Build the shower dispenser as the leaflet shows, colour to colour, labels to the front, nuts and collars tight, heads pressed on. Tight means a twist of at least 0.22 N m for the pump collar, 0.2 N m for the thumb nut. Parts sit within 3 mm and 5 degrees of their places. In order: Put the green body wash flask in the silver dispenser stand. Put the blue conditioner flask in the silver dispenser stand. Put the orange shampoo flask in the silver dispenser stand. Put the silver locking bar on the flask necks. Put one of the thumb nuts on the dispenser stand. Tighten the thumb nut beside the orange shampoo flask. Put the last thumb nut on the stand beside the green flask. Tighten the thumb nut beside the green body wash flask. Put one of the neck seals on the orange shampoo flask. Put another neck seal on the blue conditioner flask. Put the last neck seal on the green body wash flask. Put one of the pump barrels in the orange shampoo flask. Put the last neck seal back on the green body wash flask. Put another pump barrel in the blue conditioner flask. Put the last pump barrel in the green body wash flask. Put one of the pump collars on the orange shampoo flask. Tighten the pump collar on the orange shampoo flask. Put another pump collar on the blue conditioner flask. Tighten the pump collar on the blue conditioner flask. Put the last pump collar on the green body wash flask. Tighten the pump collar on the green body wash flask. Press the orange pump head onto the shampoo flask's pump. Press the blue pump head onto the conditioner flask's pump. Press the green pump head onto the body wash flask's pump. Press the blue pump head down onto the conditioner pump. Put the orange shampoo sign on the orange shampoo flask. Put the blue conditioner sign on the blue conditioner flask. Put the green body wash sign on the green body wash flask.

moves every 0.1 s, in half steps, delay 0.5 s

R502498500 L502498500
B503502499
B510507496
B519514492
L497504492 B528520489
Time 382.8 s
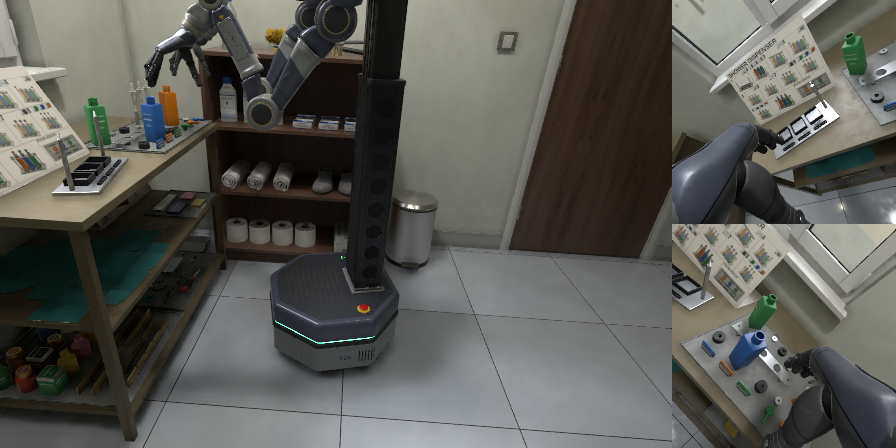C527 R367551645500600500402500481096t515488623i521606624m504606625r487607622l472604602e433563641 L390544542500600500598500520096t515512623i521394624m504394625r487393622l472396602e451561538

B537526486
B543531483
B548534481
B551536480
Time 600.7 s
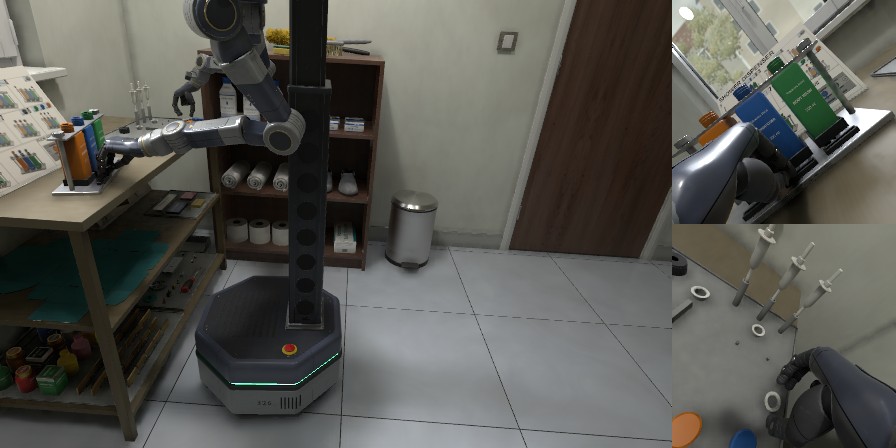C527 R339602701500600500403500524039t515520624i523574625m506574625r490540566l479539559e428549653 L341603527442582500582558500000t512452621i521451625m504447627r488453621l472451610e467566506

R502498498
Rt500504500i500497500m500496500
Rt500510500i500491500m500495500
Rt500504500i500496500m500495500
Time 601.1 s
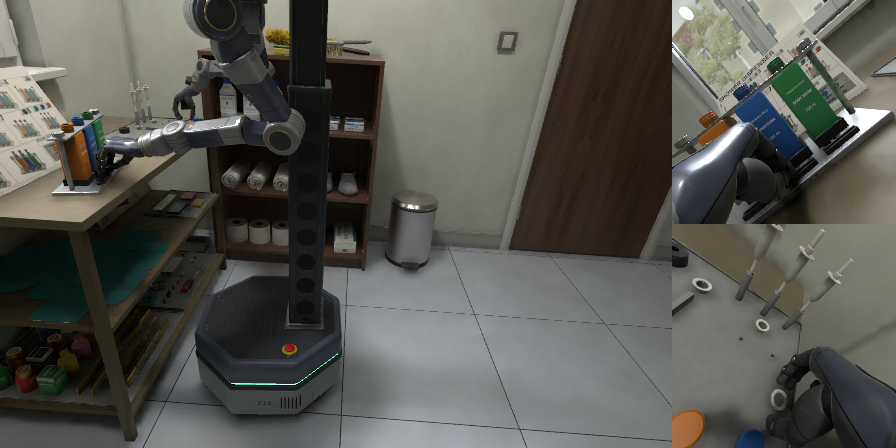C527 R339604701500600500403500523039t515520624i523574625m506574625r490540566l479539559e428549652 L341603527442582500582558500000t512452621i521451625m504447627r488453621l472451610e467566506

Rt500503500i500496500m500495500
Rt500503500i500497500m500495500
Rt500502500i500499500m500499500r500500499l500500499
Ri500498500m500498500r499500500l501500500
Rt500501500
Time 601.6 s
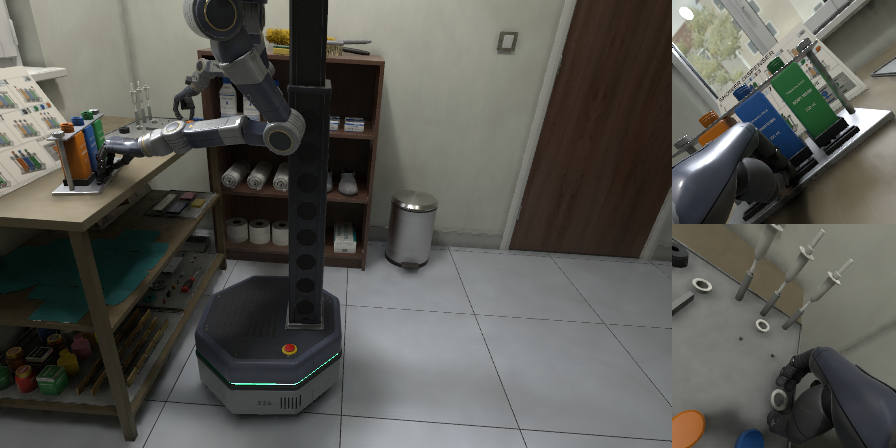C527 R339604701500600500403500523027t515526624i523567625m506569625r490540566l479539559e428549652 L341603527442582500582558500000t512452621i521451625m504447627r488453621l472451610e467566506

Rt500502500r500500498l500500499
Rt500503500m500498500l500500498
Rt500503499i500499500m500498499r500500497
Rt500503499i500498500m500497499r500501498l501501498
Rr500501498
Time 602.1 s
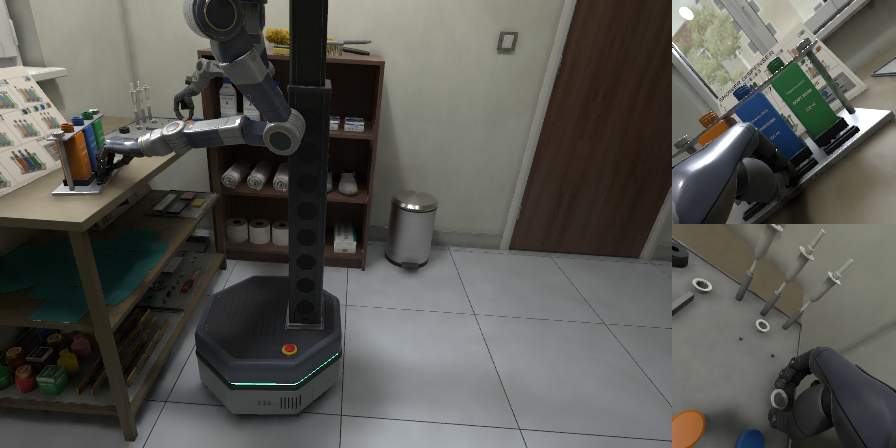C527 R339604700500600500403500523023t516527624i523565625m506565625r490540566l479539559e428549652 L341603527442582500582558500000t512452621i521451625m504447627r488453621l472451610e467566506

R502496498l500501499
R502482496
R501468490t500504500e509490509
R499462470500498500500e517494504
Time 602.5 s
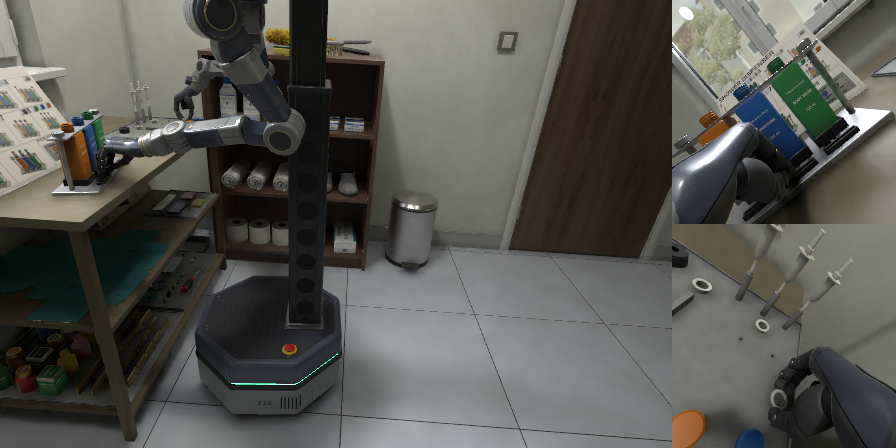C527 R339604700500600500403500523022t516528624i523565625m506565625r490540563l479539557e428549652 L341603527442582500582558500000t512452621i521451625m504447627r488453621l472451610e467566506

R498460446500496500500e522504496
R498464422500492500500e525512487
R498468404500490500500t500502499m500499500e524518483
R497472396500488500500e520520482
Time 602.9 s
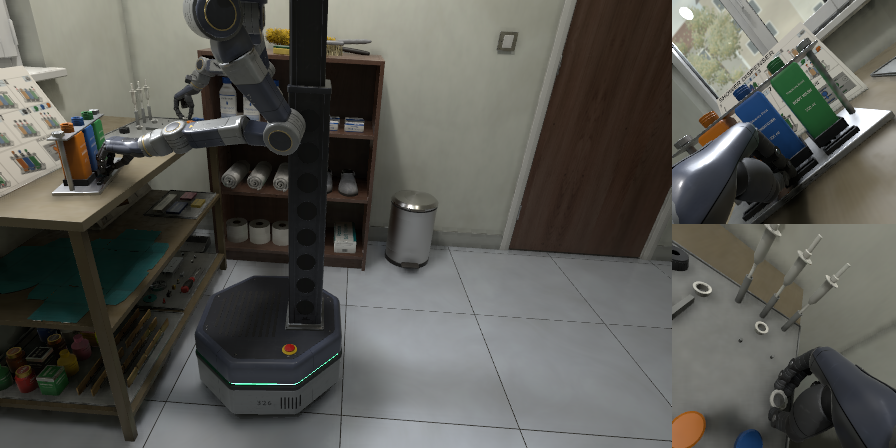C527 R339602700500600501403500524021t516528624i524564625m506564625r490541562l478540556e429549652 L341603527442582500582558500000t512452621i521451625m504447627r488453621l472451610e467566506

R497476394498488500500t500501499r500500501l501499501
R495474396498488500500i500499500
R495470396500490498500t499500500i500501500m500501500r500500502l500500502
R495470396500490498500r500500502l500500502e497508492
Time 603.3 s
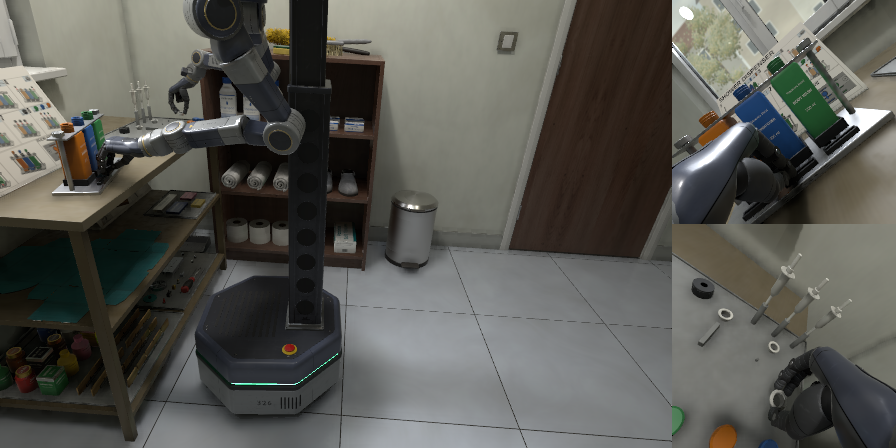C527 R338593684500600501402499518021t516528625i524564625m506564625r490541562l478540556e435551650 L341603527442582500582558500000t512452621i521451625m504447627r488453621l472451610e467565506

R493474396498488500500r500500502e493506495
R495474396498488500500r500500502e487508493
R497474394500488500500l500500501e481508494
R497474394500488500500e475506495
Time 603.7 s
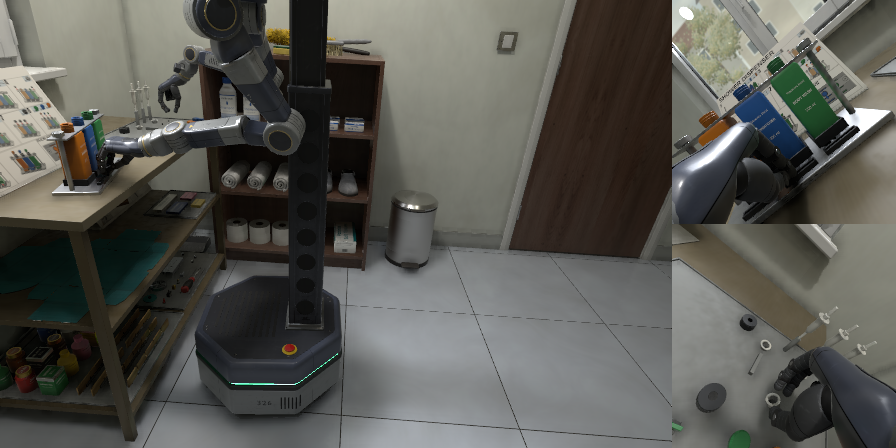C527 R337588661500600501401500510019t516529624i523564625m506563625r490541563l479539557e437555646 L341603527442582500582558500000t512452621i521451625m504447627r488453621l472451610e467566506

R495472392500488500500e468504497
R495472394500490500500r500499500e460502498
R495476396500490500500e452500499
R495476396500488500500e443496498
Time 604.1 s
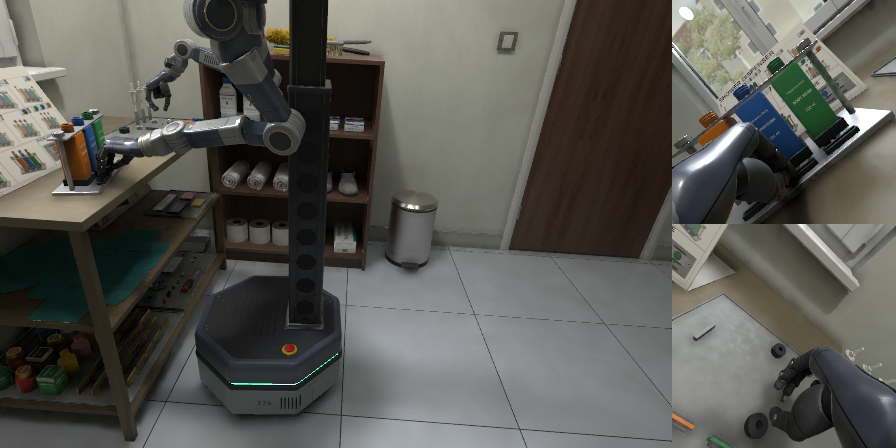C527 R336582638499600501400499501020t515529624i523565625m506565625r490541565l479539559e435557644 L341603527442582500582558500000t512452621i521451625m504447627r488453621l472451610e467566506

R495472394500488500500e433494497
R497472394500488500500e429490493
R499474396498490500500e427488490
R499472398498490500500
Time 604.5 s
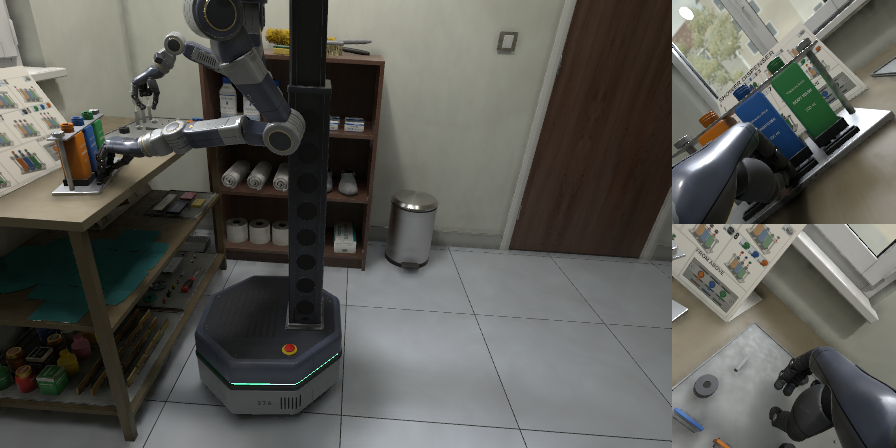C527 R334576615499600501400499493020t515529624i523565625m506565625r490540566l478539559e426558644 L341603527442582500582558500000t512452621i521451625m504447627r488453621l472451610e467566506

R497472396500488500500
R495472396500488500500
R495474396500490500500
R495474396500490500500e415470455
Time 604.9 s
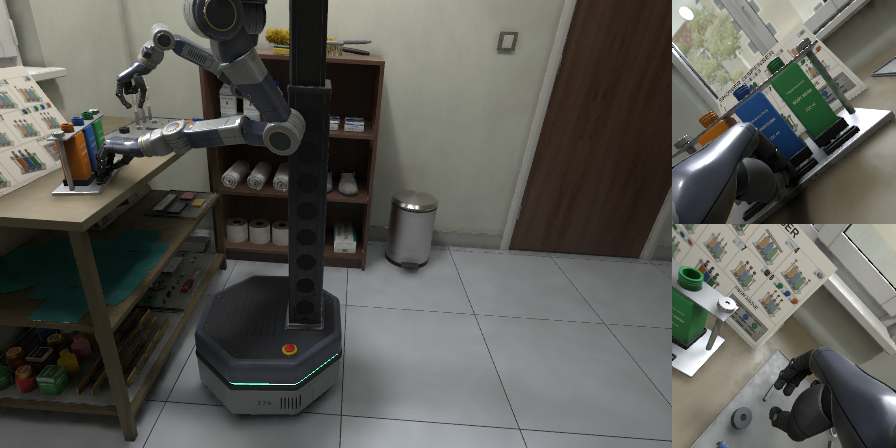C527 R333571592500600500401500485020t515529624i523565625m506565625r490540566l478539559e410556643 L341603527442582500582558500000t512452621i521451625m504447627r488453621l472451610e467566506

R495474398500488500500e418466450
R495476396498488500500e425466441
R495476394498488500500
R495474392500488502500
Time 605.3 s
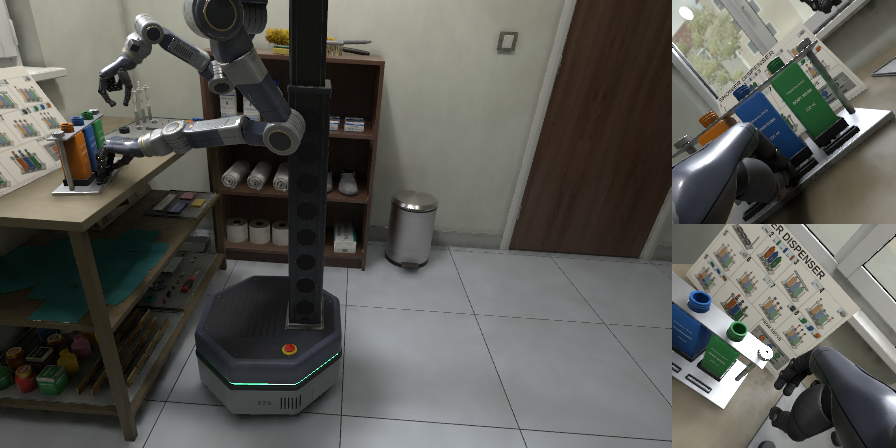C527 R332565569500600501403500476020t515529624i523565625m506565625r490540566l478539559e391552635 L341603527442582500582558500000t512452621i521451625m504447627r488453621l472451610e467566506

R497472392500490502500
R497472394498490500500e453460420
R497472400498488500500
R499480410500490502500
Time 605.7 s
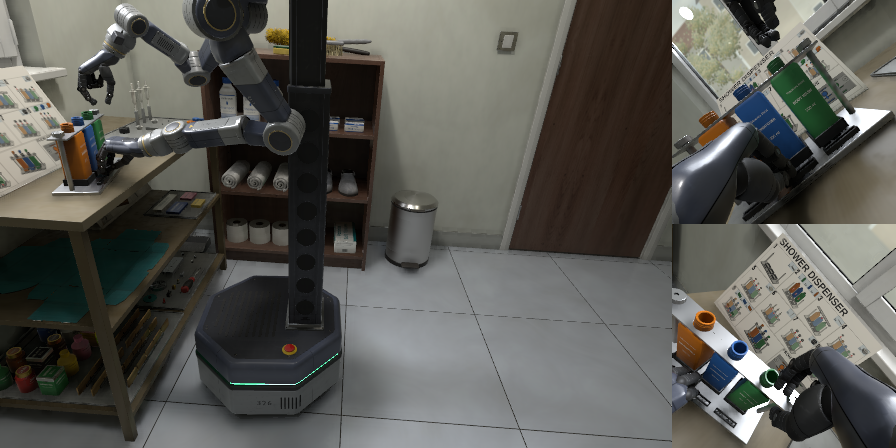C527 R331559546500600500405500468020t515529624i523565625m506565625r490540566l478539559e374544622 L341603527442582500582558500000t512452621i521451625m504447627r488453621l472451610e467566506

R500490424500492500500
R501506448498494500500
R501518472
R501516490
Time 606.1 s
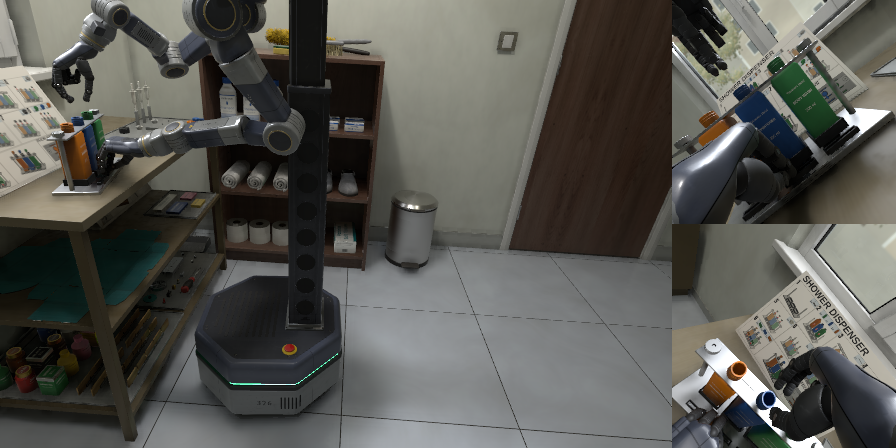C527 R329553523500600501408500460020t515529624i523565625m506565625r490540566l478539559e363535604 L341603527442582501582558500000t512452621i521451625m504447627r488453621l472451610e467565506

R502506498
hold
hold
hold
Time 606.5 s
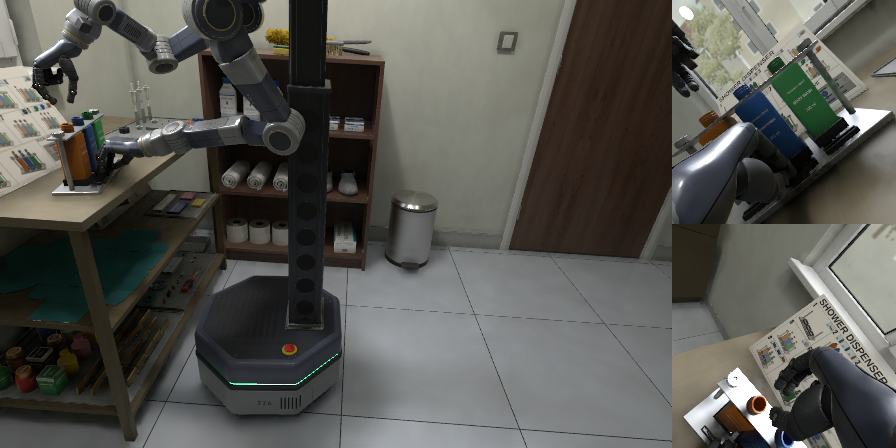C527 R329554510500600501410500456020t515529624i523565625m506565625r490540566l478539559e361533594 L341603527442582501582558500000t512452621i521451625m504447627r488453621l472451610e467565506

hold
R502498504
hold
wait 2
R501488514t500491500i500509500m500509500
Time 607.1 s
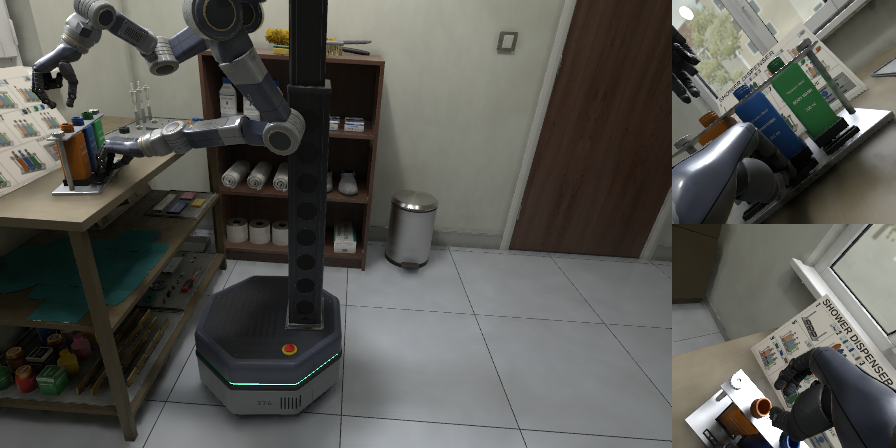C527 R329555510500600500410500456020t515529624i523565625m506565625r490540566l478539559e362534594 L341603527442582501582558500000t512452621i521451625m504447627r488453621l472451610e467565506

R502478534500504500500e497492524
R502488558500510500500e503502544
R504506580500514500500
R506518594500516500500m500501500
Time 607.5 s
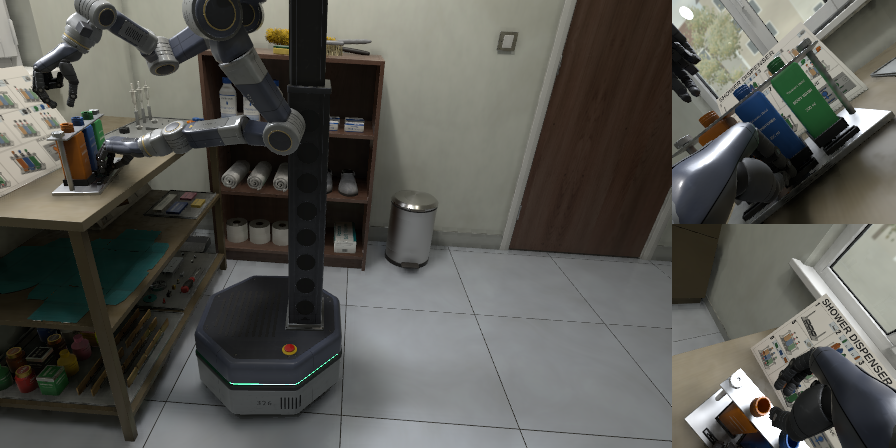C527 R329555510500600500410500456020t515529624i523565625m506565625r490540566l478539559e362534594 L341603527442582501582558500000t512452621i521451625m504447627r488453621l472451610e467565506

R507524602500518500500
R509526604502518500500e542534576
R511524603502518500500e548530575
R511526605502518500500e560532570
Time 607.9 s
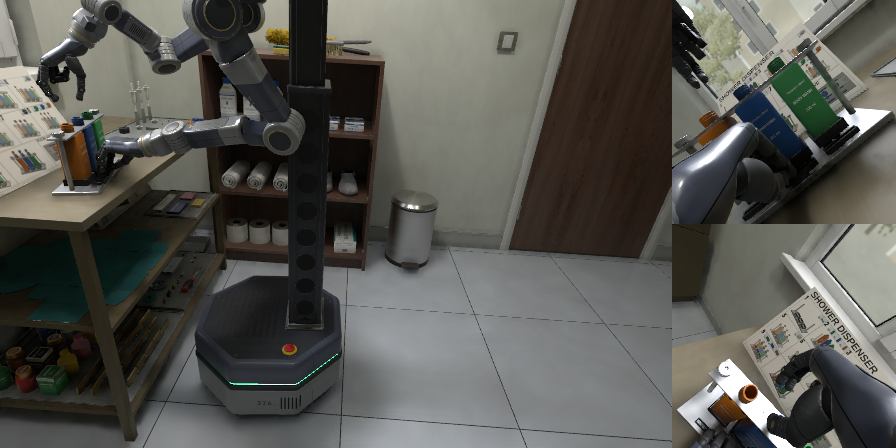C527 R329553523500600500407500462038t515520624i523573625m506573625r490540566l478539559e363535603 L341603527442582501582558500000t512452621i521451625m504447627r488453621l472451610e467566506

R511526605502518500500e567534567
R511526601502516498500e571532561
R508526600500518498500e576530552
R507526600500518500500e581528546
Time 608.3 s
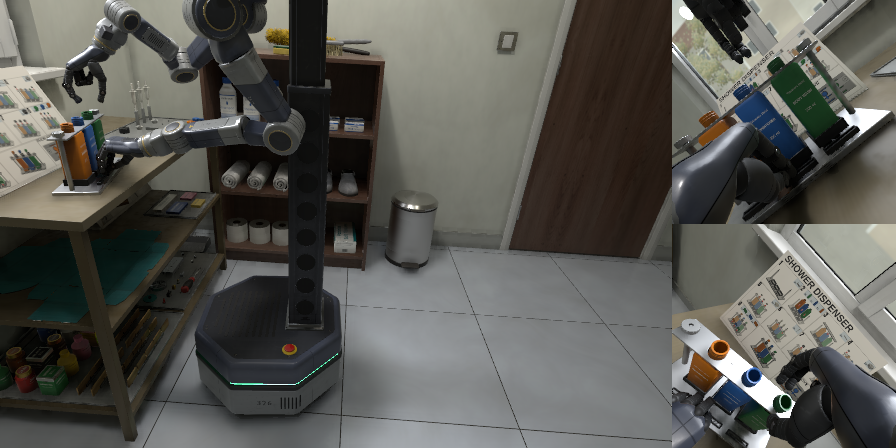C527 R331559545499600500403499475039t515520624i523574625m506574625r490540566l478539559e373544620 L341603527442582501582558500000t512452621i521451625m504447627r488453621l472451610e467566506

R507526602502518500500e585526539
R507524604502518500500e586520533
R507522604502518500500e583516527
R507524604502518500500e580516518
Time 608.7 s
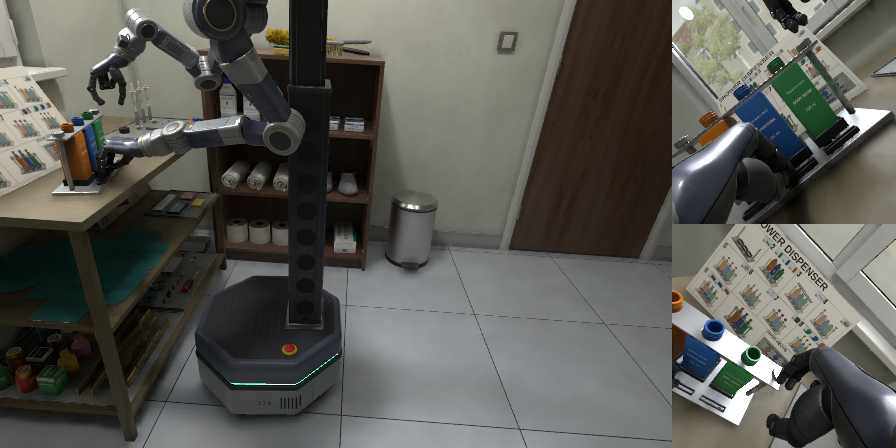C527 R333564566500600500401500486039t515520624i523574625m506574625r490540566l478539559e385549631 L341603527442582500582558500000t512452621i521451625m504447627r488453621l472451610e467566506

R507524604500518500500e577514510
R507526604500518500500e573510506
R509526604502518500500e565506503
R509524604502518500500e556504500
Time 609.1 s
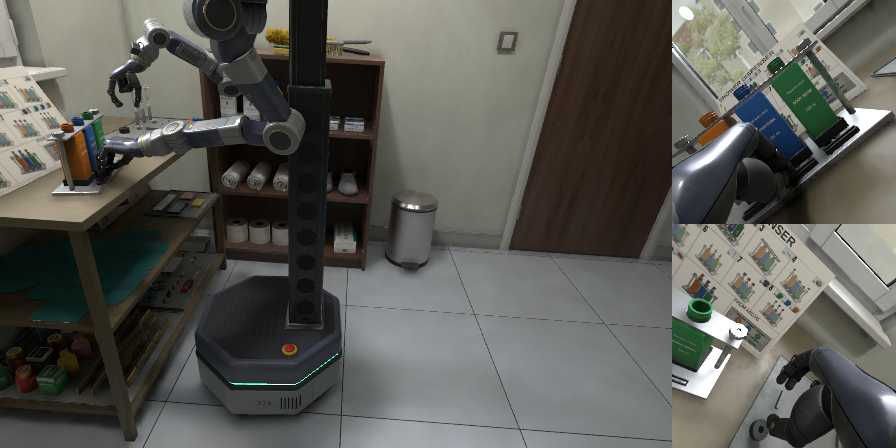C527 R334570592500600500400500502039t515520624i523574625m506574625r490540566l478539559e409556641 L341603527442582500582558500000t512451621i521451625m504447627r488453621l472451610e467565506

R507524604500518500500e548502499
R507524604500518500500e540500500
R507524602502518500500e532498501
R511524601502518500500e528496501
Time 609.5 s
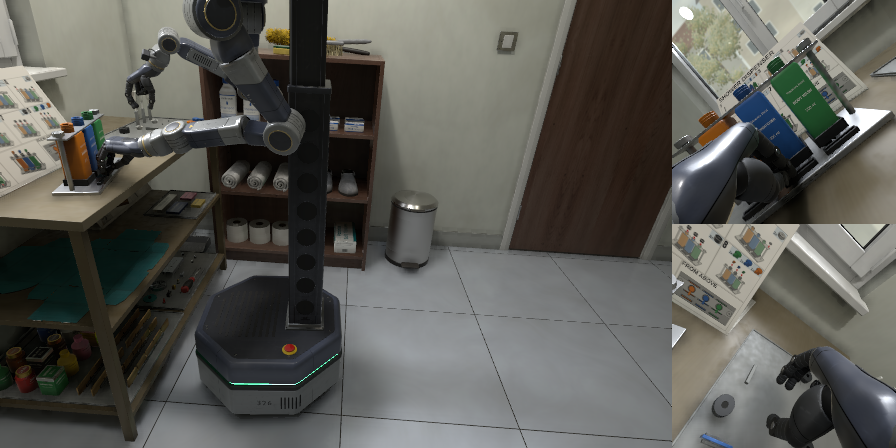C527 R335576615500600500401500516039t515520624i523574625m506574625r490540566l478539559e425559643 L341603527442582500582558500000t512452621i521451625m504447627r488453621l472451610e467566506

R513524603500518500500e524496501
R511524601500518500500e517494504
R508524596502518502500e509492507
R505520584502518502500
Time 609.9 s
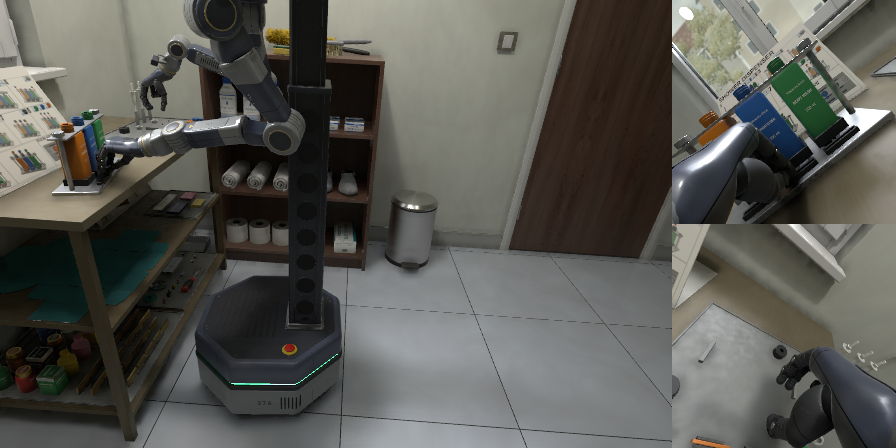C527 R337582639500600500404500529039t515520624i523574625m506574625r490540566l478539559e434559643 L341603527442582500582558500000t512452621i521451625m504447627r488453621l472451610e467566506

R504514572500516500500
R502510554500514500500
R502508538502512502500
R502504520
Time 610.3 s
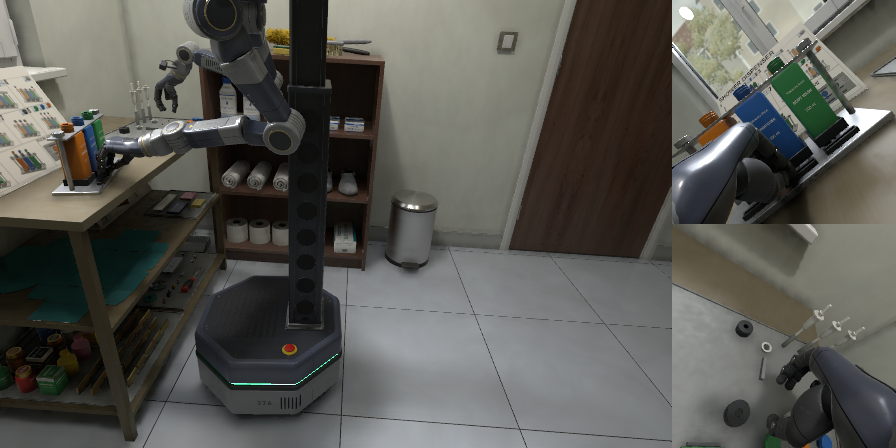C527 R339588661500600500409500542039t515520624i523574625m506574625r490540566l478539559e438557644 L341603527442582500582558500000t512452621i521451625m504447627r488453621l472451610e467566506

hold
hold
hold
hold
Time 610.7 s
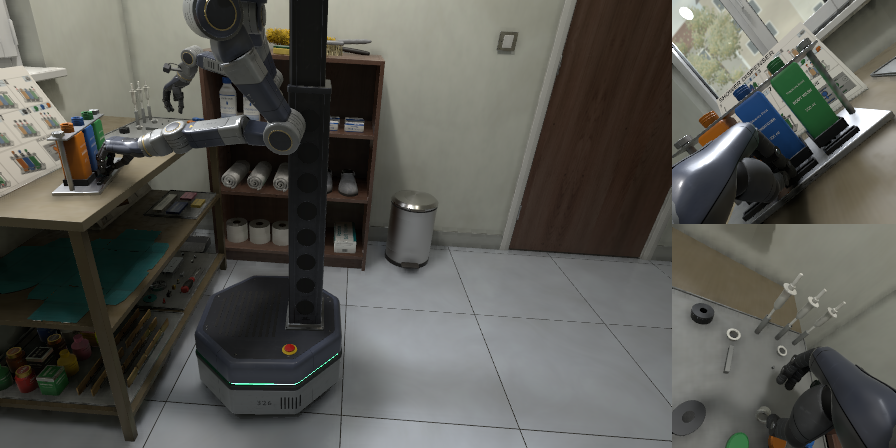C527 R339591674500600500414500552039t515520624i523574625m506574625r490540566l478539559e437556645 L341603527442582500582558500000t512452621i521451625m504447627r488453621l472451610e467566506

hold
hold
R502498496
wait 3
R502510498
R502522498
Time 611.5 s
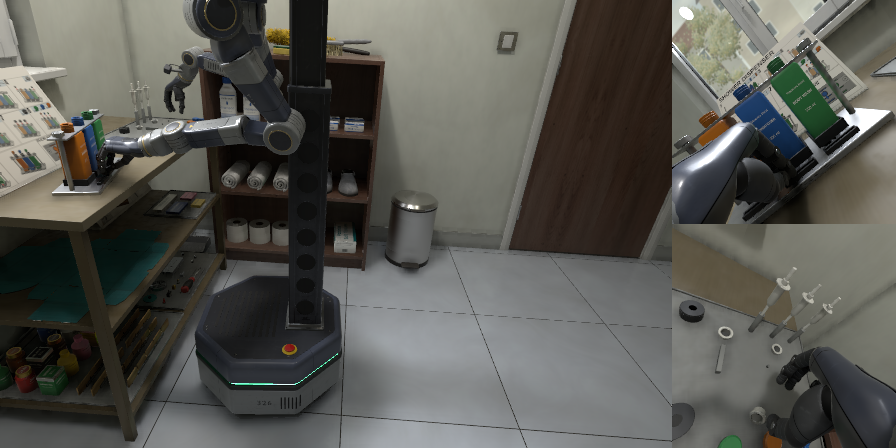C527 R339591675499600501415499552039t515520624i523574625m506574625r490540566l478539559e437556645 L341603527442582500582558500000t512452621i521451625m504447627r488453621l472451610e467566506

R502530500
R502532500e501504494
R502526500
R502520500
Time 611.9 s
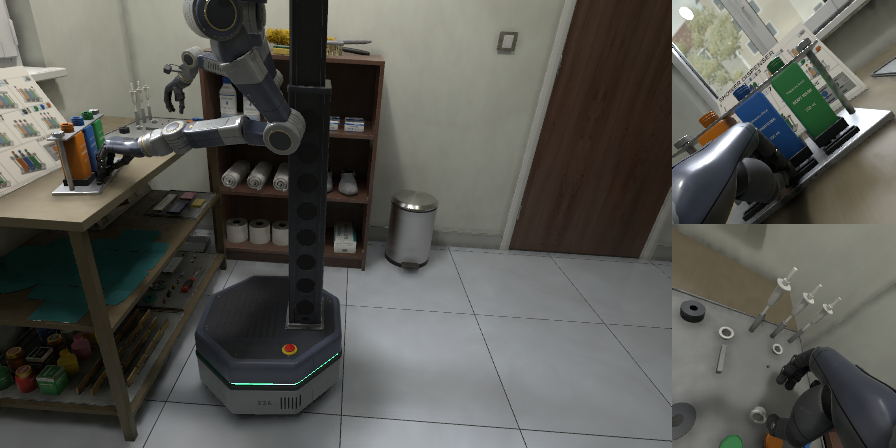C527 R339592675499600500415499552039t515520624i523574625m506574625r490540566l478539559e437557645 L341603527442582500582558500000t512452621i521451625m504447627r488453621l472451610e467566506

R498512500
R494506501
R492500503
R492498505
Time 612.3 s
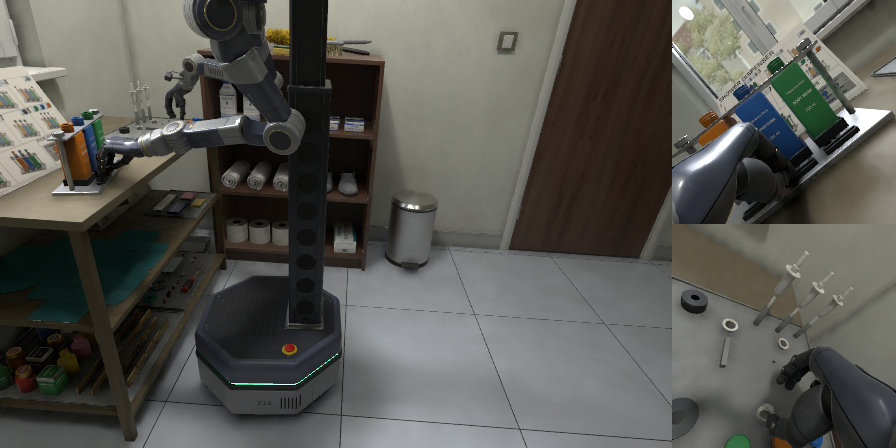C527 R339599675500600501415499552039t515520624i523574625m506574625r490540566l478539559e437558643 L341603527442582500582558500000t512452621i521451625m504447627r488453621l472451610e467565506

R492496505
R492496503
R492498505
R492498505
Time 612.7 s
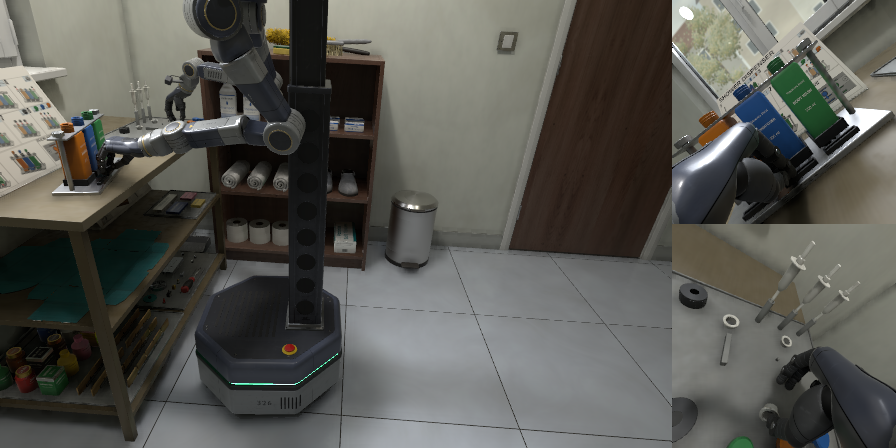C527 R338601676500600500415499552039t515520624i523574625m506574625r490540566l478539559e436558643 L341603527442582500582558500000t512452621i521451625m504447627r488453621l472451610e467565506

R494498503
R498498502
R502496500
R504492496
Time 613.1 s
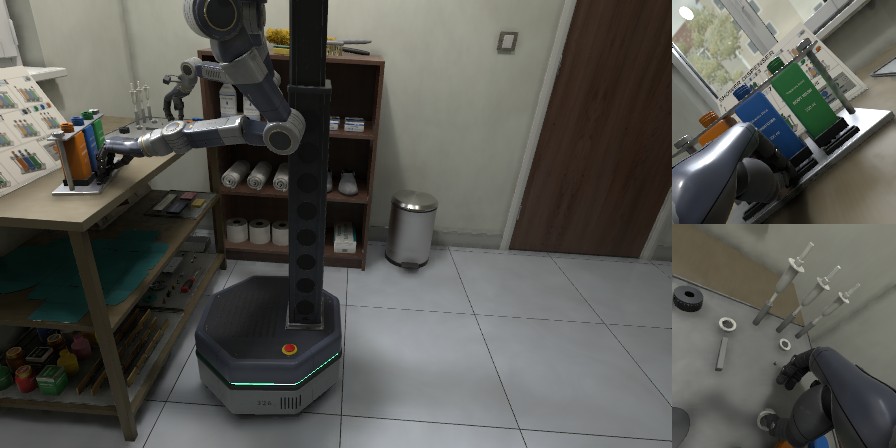C527 R336601677499600500415499552039t515520624i523574625m506574625r490540566l478539559e435557644 L341603527442582500582558500000t512452621i521451625m504447627r488453621l472451610e467565506

R509490493
R513488491
R519488488
R519490490
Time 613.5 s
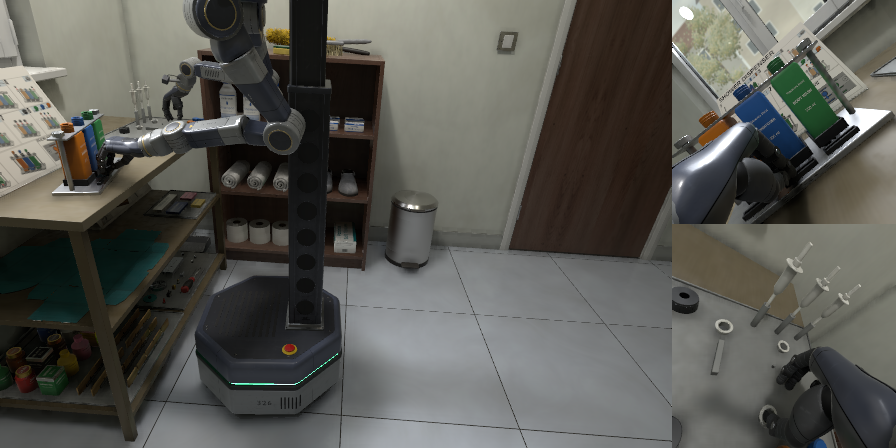C527 R335600678499600500415499552039t515520624i523574625m506574625r490540566l478539559e434557645 L341603527442582500582558500000t512452621i521451625m504447627r488453621l472451610e467565506

R514494495
hold
hold
hold
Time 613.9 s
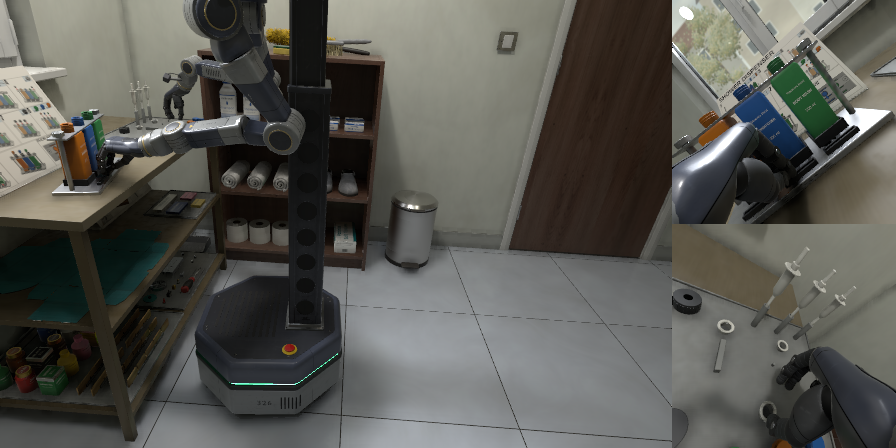C527 R338598676499600501415499552039t515520624i523574625m506574625r490540566l478539559e436558644 L341603527442582500582558500000t512452621i521451625m504447627r488453621l472451610e467565506

R502510496
R503522494
R504522496
R504518500
R502516500e500500502
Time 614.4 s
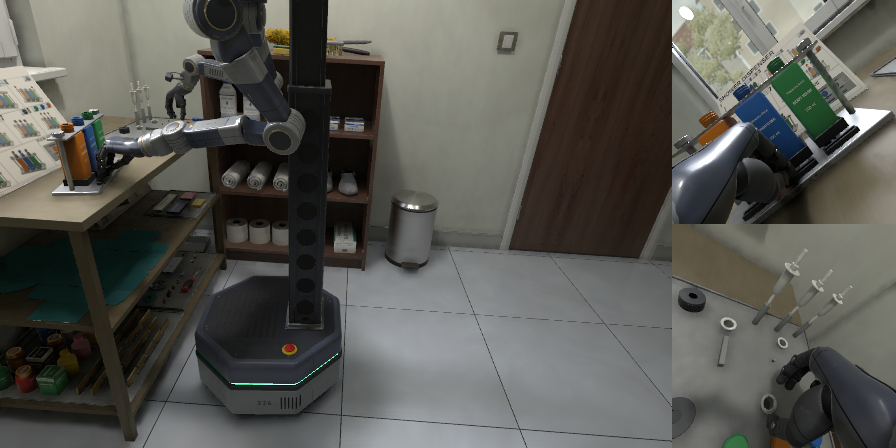C527 R339598676499600501415499552039t515520624i523574625m506574625r490540566l478539559e437558643 L341603527442582500582558500000t512452621i521451625m504447627r488453621l472451610e467565506

R500512498
R500506498
hold
hold
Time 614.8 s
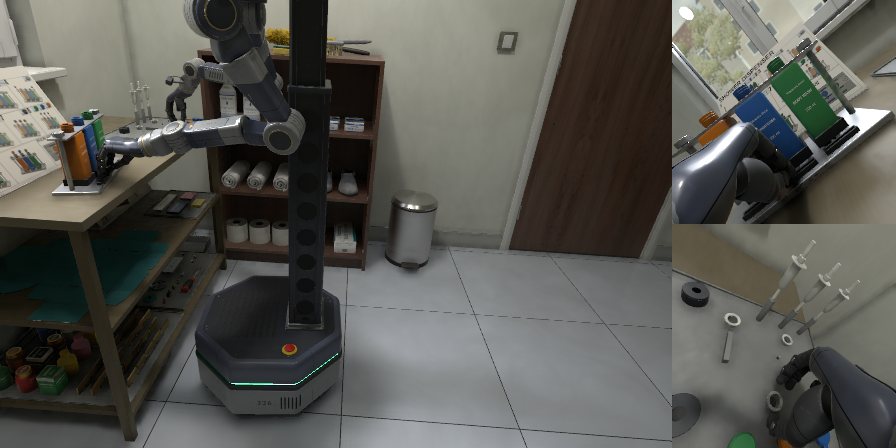C527 R340602675499600500415499552039t515520624i523574625m506574625r490540566l478539559e438560641 L341603527442582500582558500000t512452621i521451625m504447627r488453621l472451610e467565506

hold
Rt500504500i500495500m500495500
hold
Rt500504500i500495500m500495500
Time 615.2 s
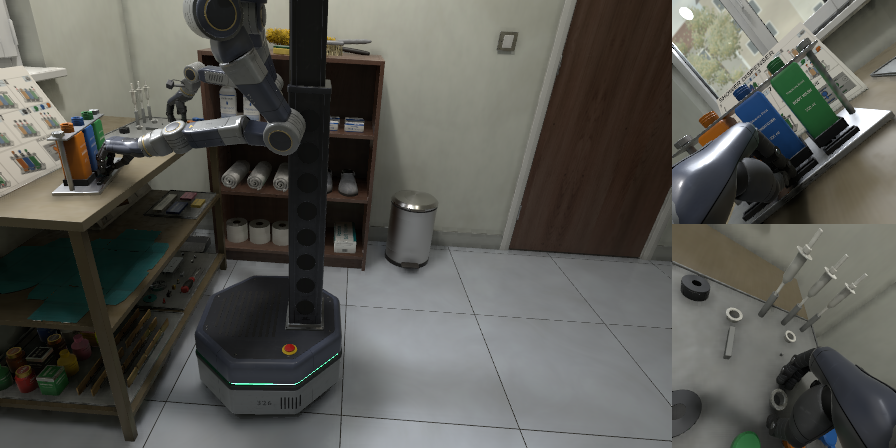C527 R340605675499600500415499552039t515520624i523574625m506574625r490540566l478539559e438560641 L341603527442582500582558500000t512452621i521451625m504447627r488453621l472451610e467566506

Rt500503500i500495500m500495500
Rt500503500i500496500m500495500
Rt500503500i500497500
Rt500503500
Rt500499500
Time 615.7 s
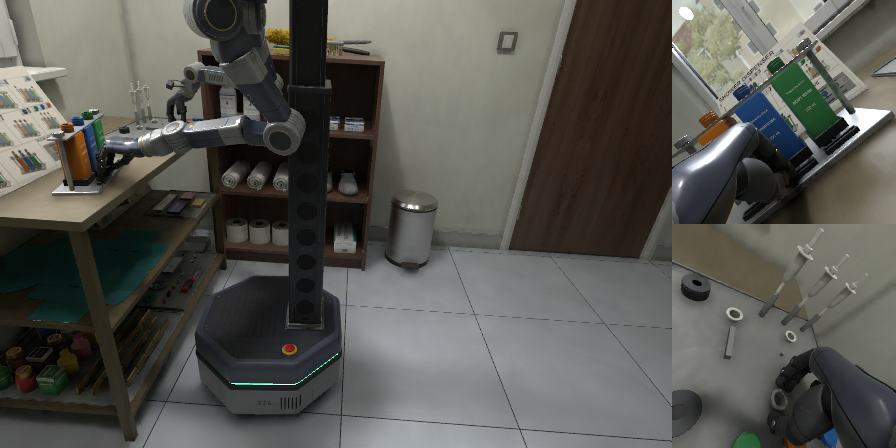C527 R340605675499600501415499552030t515524624i523569625m506569625r490540566l478539559e438560641 L341603527442582500582558500000t512452621i521451625m504447627r488453621l472451610e467566506

Rt500502499i500498499m500498499r500501499l501500499
Rr500501498l501500498
Rt500503500i500498500r500500497l500500497
Rm500498500r500500497
